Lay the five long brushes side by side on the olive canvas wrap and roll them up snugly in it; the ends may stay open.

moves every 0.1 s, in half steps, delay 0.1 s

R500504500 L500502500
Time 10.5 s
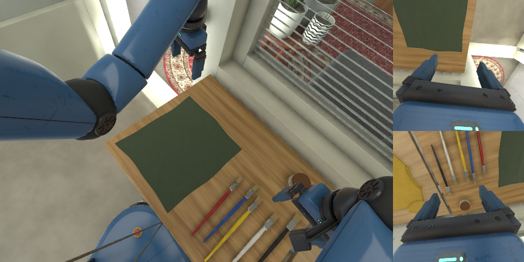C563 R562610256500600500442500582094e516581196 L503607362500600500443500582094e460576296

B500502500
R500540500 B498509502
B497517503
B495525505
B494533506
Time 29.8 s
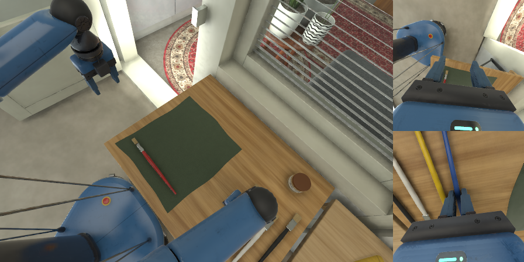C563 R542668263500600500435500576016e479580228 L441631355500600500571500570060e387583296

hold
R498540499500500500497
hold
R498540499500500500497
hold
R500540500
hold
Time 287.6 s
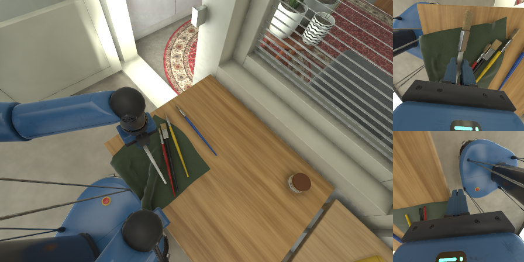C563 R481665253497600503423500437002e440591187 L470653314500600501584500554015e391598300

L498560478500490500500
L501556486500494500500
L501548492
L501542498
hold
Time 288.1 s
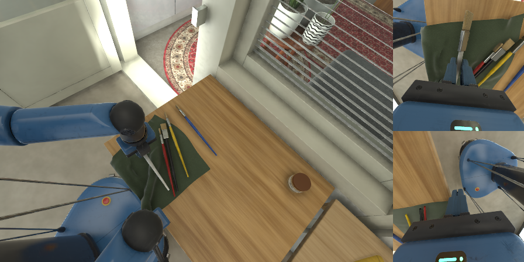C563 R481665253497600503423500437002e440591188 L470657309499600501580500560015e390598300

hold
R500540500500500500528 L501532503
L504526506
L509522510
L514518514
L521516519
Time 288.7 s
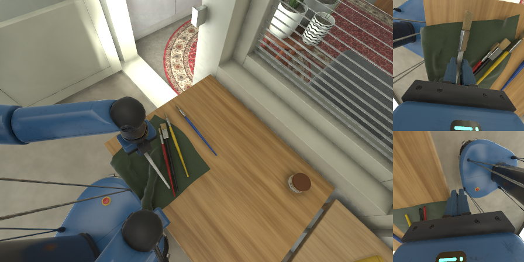C563 R481665253497600503423500437012e440591188 L471655311500600501580500560015e391598300

R500538500500500500505 L529516524
R502528501 L543516534
R502518501 L552520542
R503508503500502500500 L560524549
R504500506500502500504 L566528556
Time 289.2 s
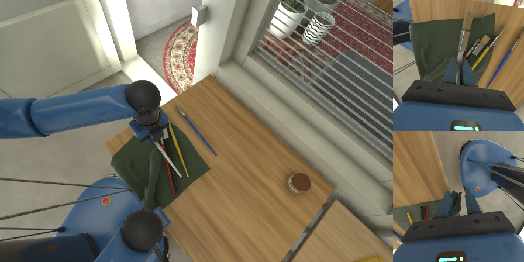C563 R481662253497600504423500437032e440591187 L480648318499600501580500560015e402597302

R506498511500504500500 L569532559
R509500516500506500500 L571538560
R512502524500508500500 L571550556
R514504531500510500504 L566560552501500498500
R515508538500510500500 L559568547
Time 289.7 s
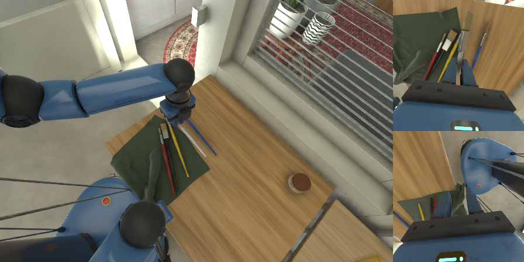C563 R484652257498600504420500441036e441591189 L499648334499600500580501560015e423591310

R515514544500512500500 L554576543
R514520551499514502500 L544580535
R515526555499514502500 L535582527
R516532558500514500500 L523582518
R514536557500516500505 L515580512
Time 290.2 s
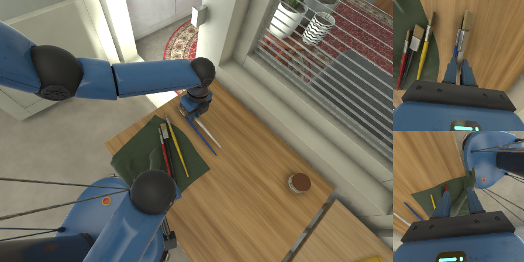C563 R488645270498600504413500451040e449595199 L513658345499600500580500560015e442580319

R511540558500514500500 L506574507
R510544556500512500500 L503566503500500500514
R506546550502512501500 L500554500500500500513
R504546545502510501500
R502546537500508500497
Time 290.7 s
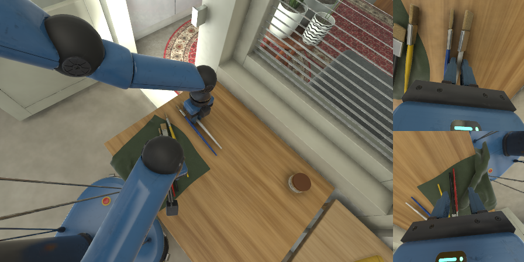C563 R491646285498600504407500462045e457597212 L515666347500600500580500560015e452570323

R502546529500506500500
R500544515
hold
hold
hold
L500540500
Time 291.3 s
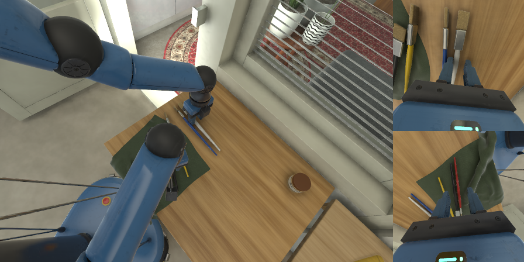C563 R491647292498600504406500467042e459598217 L515666347500600501580500560028e452570323

hold
hold
hold
R498542510500502500500 L499520502
R497544525498504499500 L497502503
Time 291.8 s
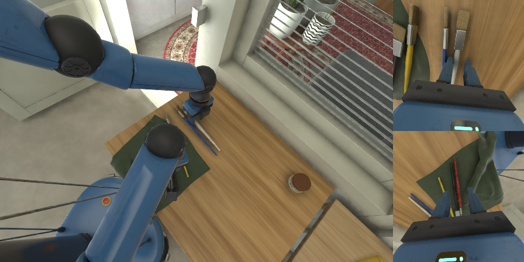C563 R491647292498600504406500467042e459598217 L515666347500600501580500560028e452570323

R495546535499504497500 L490492505498502499500
R493550540499504497500 L483486510498504499500
R491554544498504499500 L473486515498508499500
R492554546498504499500 L463488518498510499500
R492554542500504500500 L455496521498512499500
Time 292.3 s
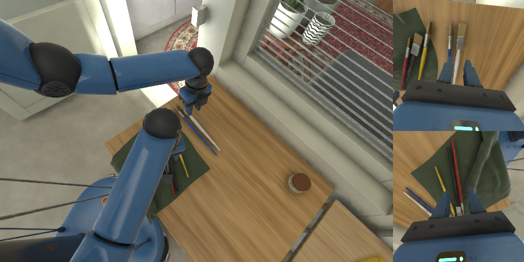C563 R490650302499600502404500470042e462597225 L510652349501600500583500556028e439581320

R492556538500504500500 L449504525496514499500
R492556531498504499500 L447514526496514499500
R493556528 L447522526496514499500
R496556520 L453530522496512499500
R497556512 L459534516496510499500
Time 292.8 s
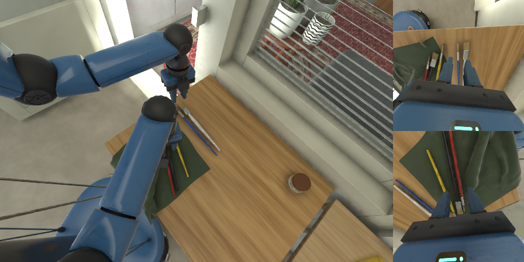C563 R488655311500600501404500473042e465596235 L496644356502600496589499545028e426588320

R498554506 L468538511496508499500
R499550502 L477540508498506499500
L486540503
R500540500
hold
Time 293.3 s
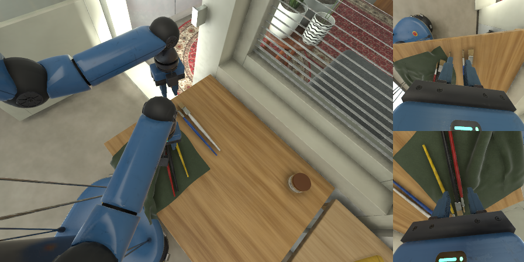C563 R488658313500600501404500473042e465595237 L490644359503600494591499540028e421590319

hold
R501550498500500500496
R503560499
R503566499
R502568501500500500506
R500566500
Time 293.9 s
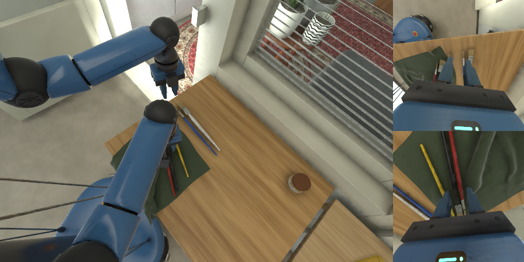C563 R488661313500600501404500473038e465595237 L490644359503600494591500540028e421590319

R500562500
R499556502
R500550500
hold
hold
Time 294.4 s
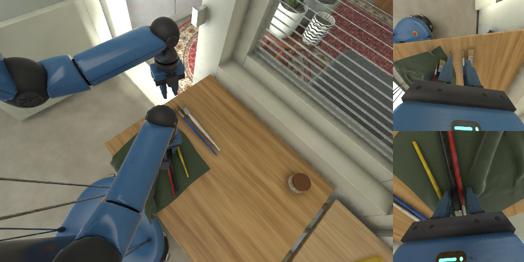C563 R488667313500600501404500473038e466595239 L490644359503600494591500540028e421590319

hold
R498540499500500500496
hold
hold
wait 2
R500538500500500500496
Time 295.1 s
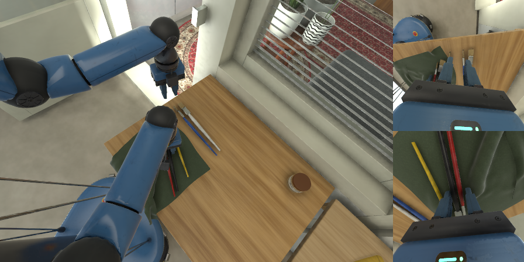C563 R488667313500600501404500473034e465595238 L490644359503600494591500540028e421590319

hold
R500540500500500500496
R500540500
R500540500500500500496
hold
R500538500500500500496
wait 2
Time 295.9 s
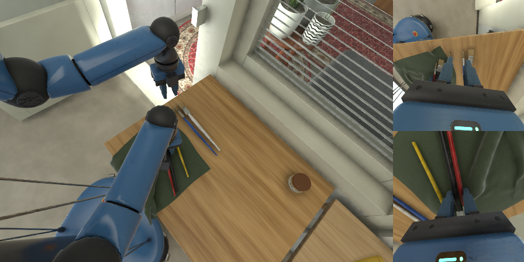C563 R488667313500600501404500473025e466595238 L490644359503600494591500540028e421590319

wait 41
R498536499
R498526499
R498516499
R500510500
R500508500
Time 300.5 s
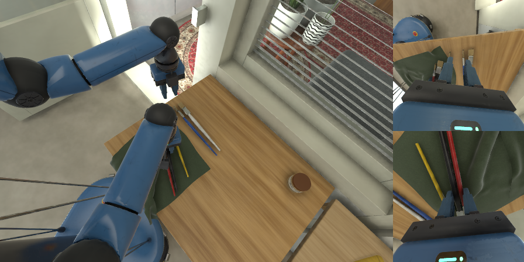C563 R488663313500600501404500473025e465595238 L490644359503600494591500540028e421590319

R500508500
R500514500
R500524500
hold
R498538499
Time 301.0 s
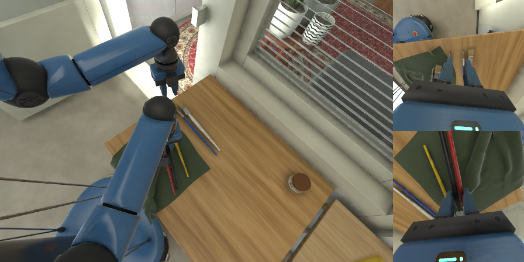C563 R488657313500600501404500473025e465595237 L490644359503600494591500540028e421590319

hold
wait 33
R503536497
R507532494
R511530489500498500500
R515528484
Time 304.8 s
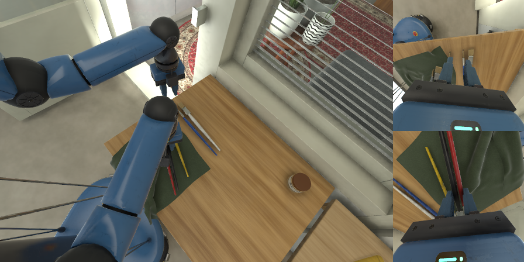C563 R489656312500600501404500473025e465595236 L490644359503600494591500540028e421590319

R521524478500496500500
R527524474500494500500
R537524467500492500500 L498542493
R546524460500490500500 L497544486502502501500
R554526450498488499500 L497546481
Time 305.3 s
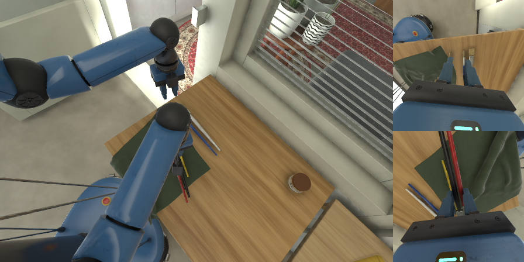C563 R496652304499600502405500467025e465596232 L490644358503600494592500540028e421590319

R559530442498488499500 L497546480502500501503
R565534438500486500500 L498548478502500501500
R569536435501484498500 L498550473502502501500
R571540429499484497500 L498552473504502501497
R573544430498484499500 L498552473504502501494
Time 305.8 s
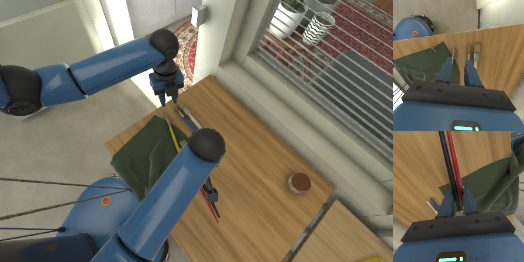C563 R514650288499600502411500455025e465597225 L489647351502600496592500539031e418592316

R573550430498484499500 L497552475
R569556433499486497500 L496554477502500501500
R565558439499486497500 L497556480
R557560447498486499500 L497558481502500501500
R547566456498490499500 L498560484502502501500
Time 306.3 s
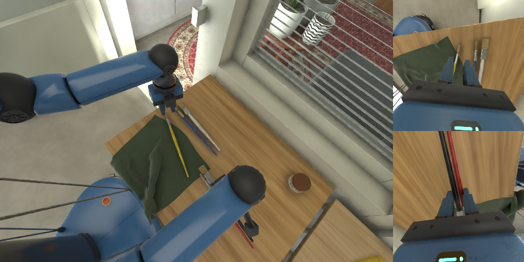C563 R533654270499600501418500443025e467597223 L488651345501600499592500538025e416593312

R539570466501492498500 L499560487502502501500
R530572473501492498500 L499560491502500501500
R523572479 L501560492
R515570484498498499500 L500558494
R508568490498498499500 L500556496
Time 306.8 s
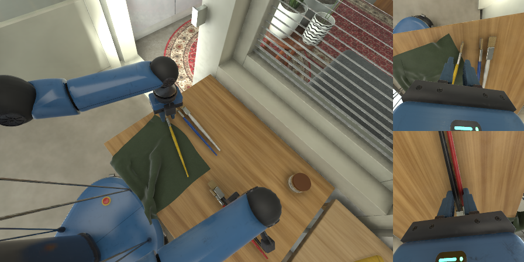C563 R542662262499600501422500437025e472596224 L488656342500600500593500538025e415594311

R501564496 L499556497
R498558499500498500517 L500552500
R500548500 L500546500
R500542500
hold
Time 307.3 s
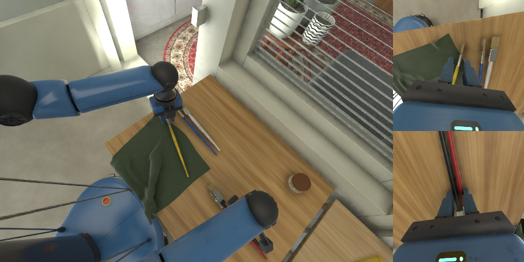C563 R542667261499600500423500436025e473596224 L488660342500600500593500538025e416593311

hold
hold
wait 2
R497516501 L501550496
R497492503500500500503 L503560493
R495482507 L501562496
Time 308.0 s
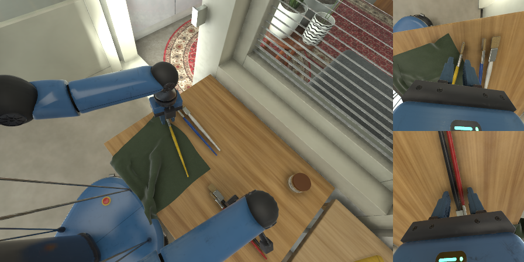C563 R542665261499600500423500436042e473596224 L488660341500600500593500538025e416593311

R491482512500500500494 L502562501
R486490518 L501558503
R484502524500500500487 L500552500500500500475
R485516528
R485526526
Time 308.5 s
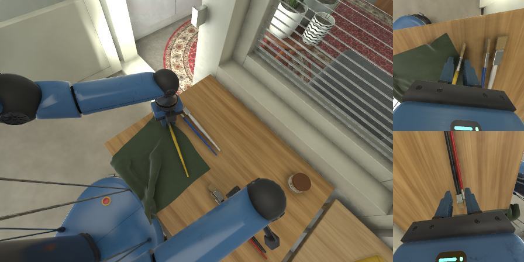C563 R539651265500600501423500436032e470597224 L489666341500600500593500538025e417593311

R492534516
R496538505
hold
L500540500
hold
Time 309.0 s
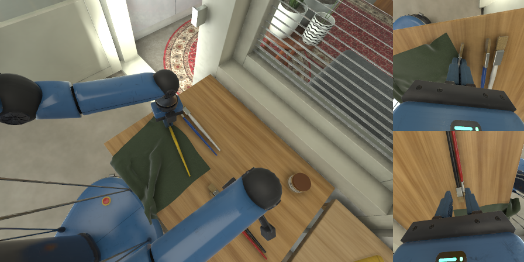C563 R537649269500600501423500436032e470597224 L489666341500600500593500538007e417593311

hold
R497540507500500500503 L500532500
R493540512 L500526500
R494538509 L503520503
L506514507501498498500
R500540500500502500495 L510512513501494498500
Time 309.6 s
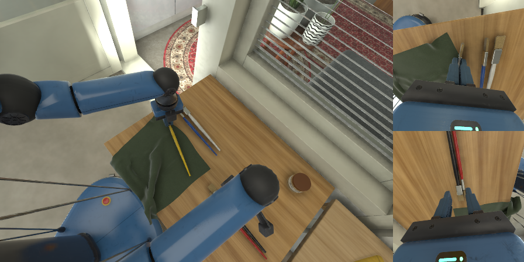C563 R536649270500600500423500436035e470597225 L489663341500600500593500538007e417593311

R500540500 L517514517501492498500
L523514524501490496500
R500540500500498500505 L527518530503490497500
L533522537504488495500
L536528540502486494500
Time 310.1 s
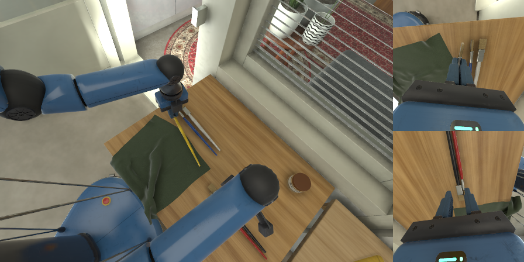C563 R536649270500600500423500436030e470597225 L494656347503600502589497545007e420592313

L535536542502484494500
L535542542505484493500
L533550537504486495500
R500538500 L530556533504488495500
L524562527504490495500
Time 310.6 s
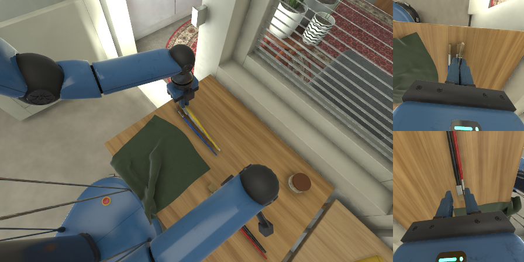C563 R536650270500600500423500436030e470597225 L504656358507600505582491557007e430586320

L520566521501492496500
L514568514501496498500
L509568510501498498500
L504564506501498498500
L501558503501498498514
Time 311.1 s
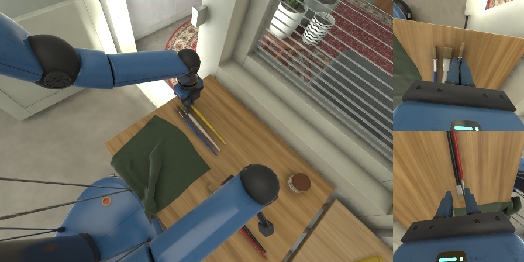C563 R536649270500600500423500436030e470597225 L509664363509599508578488561007e438580325

L500550500500500500513
hold
hold
hold
hold
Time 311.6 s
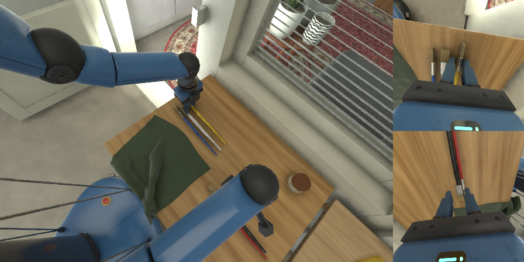C563 R536649270500600500423500436030e470597225 L509666363509599508578488562020e440578326

hold
hold
R493538512 L496526499
R486538525 L494514498500498500500
R479538532 L490506494500496500500
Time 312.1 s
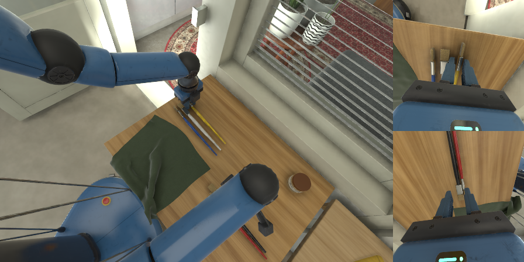C563 R536649271500600500423500436030e470596225 L509665363509599508578488562020e439579325

R476538540500502500503 L480502490499494502505
R474540545 L469504486497492503500
R472542549502502501500 L461506480496488505503
R469544552 L450510474496484505500
R469546552500502500496 L443514469495482507505
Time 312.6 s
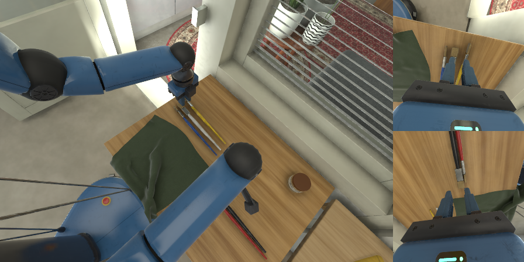C563 R529649283500600501422500437032e471596228 L503655360507600507573490567020e429587320

R470550548500502500500 L440524468493480506500
R472554543 L440532466493478506504
R479556537502502501500 L440542466493480506500
R483558532 L445550470494482504500
R487558523500502500500 L455558474497484503500
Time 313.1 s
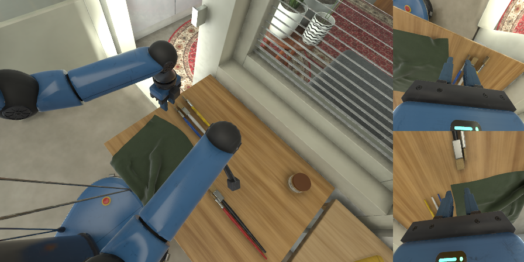C563 R522653295500600501421500439028e472595233 L487652352501600503560497580027e415593313

R490558513 L464560477497488501500
R495556507 L473560481497492501500
R499552504 L480558486499494502500
R499546502 L490550492
R500542500
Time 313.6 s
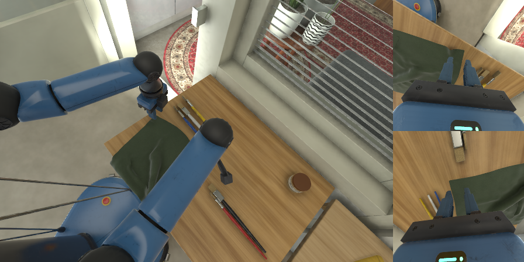C563 R519657299500600500421500439028e473595235 L478657346500600500551500586027e407596309

L500540500
hold
hold
R505548498 L502548494
R510558497500498500500 L502560490
R507566498 L503568493
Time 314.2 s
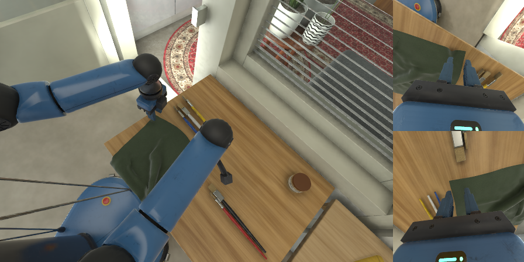C563 R520658299500600501421500439028e473595235 L477658345500600500551500586027e407596309

R502568501 L501570496
R500566500 L501568498
R500562500 L500562500
R499556502 L502554501
R499550502 L502550501
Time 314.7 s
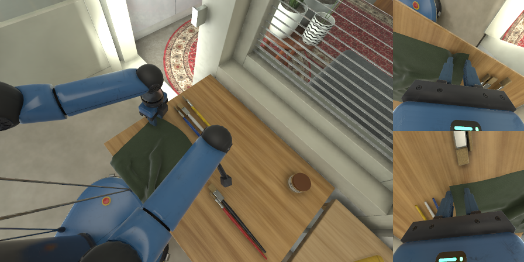C563 R521666299500600500421500439028e474594237 L478665344499600500551500586027e408595309

R500546500
hold
hold
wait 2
R500542500 L498542499
R500544500 L500544500
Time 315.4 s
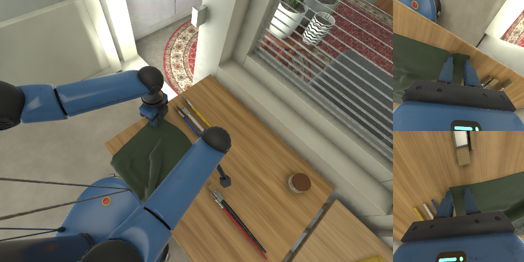C563 R521667299500600501421500439028e474594237 L478667344500600500551500586027e409595309

R500544500 L500544500
R500544500 L500542500
L500544500
R500542500500500500490 L500544500500498500490
R500544500500500500490 L500544500500498500490
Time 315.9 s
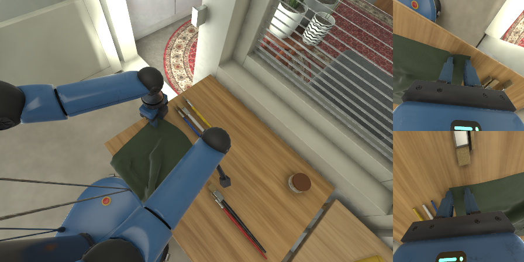C563 R521668299500600500421500439028e475594238 L478667344500600501551500586027e409595309

R500544500500500500490 L500544500500500500490
R500544500500500500490
R500544500500500500491
R500544500500500500493 L500544500500500500491
R500542500500500500495 L498544499500500500491
